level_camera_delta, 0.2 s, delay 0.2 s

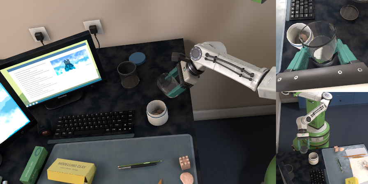R -14 887 770, -69 72 5, -6 -12 99, 68. Camera 993, -12 75 64, 99 16 0

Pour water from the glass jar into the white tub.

R492496488502479479490
